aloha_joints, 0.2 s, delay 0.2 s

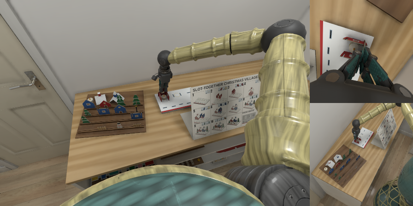R joints 107 53 51 99 97 64 -41, 748 -366 79, 0 0 -100, 99 -14 0, 2. Torso joints 744. Base. Head -24 49. Camera 123 -32 740, 61 -26 -75, -40 -92 0
[1.874, 0.927, 0.885, 1.730, 1.694, 1.110, -0.716, 0.02, 0.744, 0.000, 0.000, 0.000, -0.411, 0.847]

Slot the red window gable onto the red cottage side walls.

[1.871, 0.924, 0.882, 1.729, 1.691, 1.108, -0.714, 0.16, 0.744, 0.000, 0.000, 0.000, -0.410, 0.847]
